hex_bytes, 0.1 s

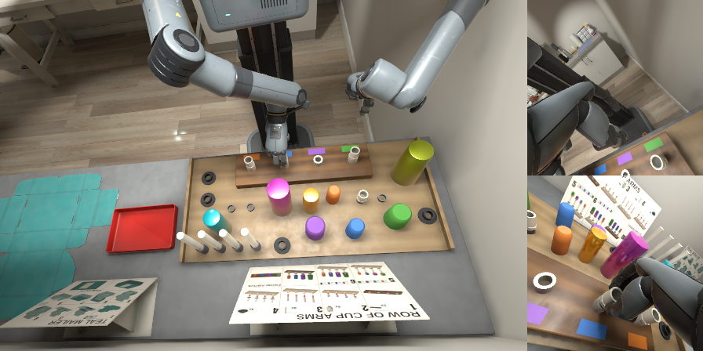R -50 834 469, 1 100 -3, -18 -3 -98, 21, tips 16 26 123, 25 65 125, 6 63 125, -14 43 56. L 191 678 542, -1 100 -2, 9 -2 -100, 42, tips 17 -17 123, 26 -76 124, 6 -77 125, -13 -40 67. Base. Camera 948, -12 89 43, 99 14 0

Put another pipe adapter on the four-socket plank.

8037FB81C800800800EEA8008008008008008008008008008008008008008008008008008008E6800800800800800800800800800800800800800800800
